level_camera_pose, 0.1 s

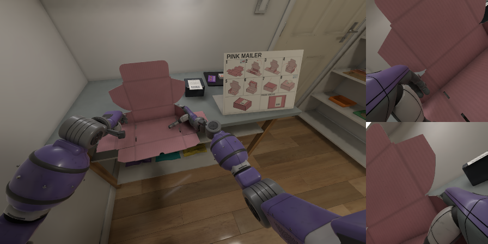R -61 426 457, -95 29 5, -3 -25 97, 96, tips 18 -13 123, 21 99 126, 4 107 125, -13 107 122. L -260 401 352, -6 96 26, 10 26 -96, 55, tips 15 -13 124, 21 -83 125, 4 -85 125, -12 -85 122. Base. Head -11 46. Camera 1231, 0 72 70, 100 0 0
R485607364405529505497475597096t500500500i500500500m500500500r500500500 L435600338494596526510526404055t500500500i500500500m500500500r500500500 B500500500 E500500

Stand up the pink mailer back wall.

R485608364404528504496473596086t484503499i500497501 L425601338491593534514535408060t500504500i500498500r500501500
